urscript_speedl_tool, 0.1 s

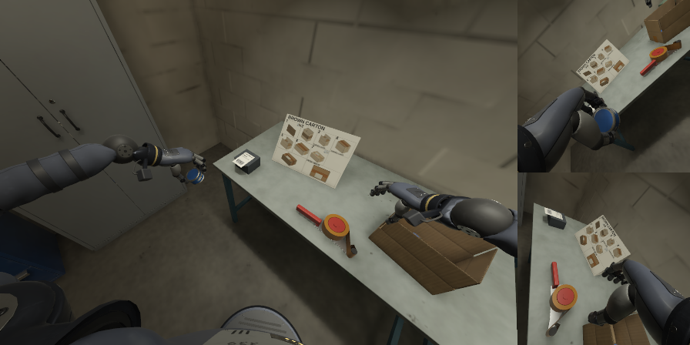R 383 471 296, -2 99 17, -11 -17 98, 76, tips 15 1 125, 21 92 125, 4 92 126, -13 93 122, -27 91 109. L -227 457 413, 14 98 10, -80 17 -58, 48, tips 16 -16 124, 21 -79 125, 4 -79 125, -13 -71 122, -28 -73 110. Base. Head 9 47. Camera 1572, 0 73 68, 100 0 0

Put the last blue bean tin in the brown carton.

speedl(in_tool([0.000, 0.000, 0.000, 0.00, 0.00, 0.00]), a=5) # right
rq_move(53) # right
set_thumb([0.000, 0.000, 0.000]) # right
set_index([0.000, 0.000, 0.000]) # right
set_middle([0.000, 0.000, 0.000]) # right
set_ring([0.000, 0.000, 0.000]) # right
set_little([0.000, 0.000, 0.000]) # right
speedl(in_tool([0.000, 0.000, 0.000, 0.00, 0.00, 0.00]), a=5) # left
rq_move(168) # left
set_thumb([0.000, 0.000, 0.000]) # left
set_index([0.000, 0.000, 0.000]) # left
set_middle([0.000, 0.000, 0.000]) # left
set_ring([0.000, 0.000, 0.000]) # left
set_little([0.000, 0.000, 0.000]) # left
set_base([-0.275, 0.000, 0.01])
set_head([0.00, 0.00])
